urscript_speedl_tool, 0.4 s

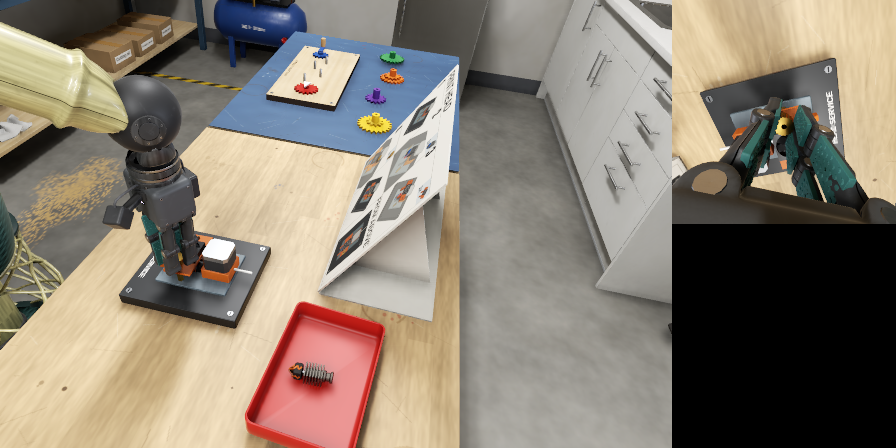R -203 488 473, 1 100 1, -74 -1 68, 17. Camera 573, 5 65 76, 100 -8 0

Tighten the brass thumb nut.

speedl(in_tool([0.000, 0.000, 0.003, 0.00, 0.00, 0.01]), a=5)
rq_move(191)
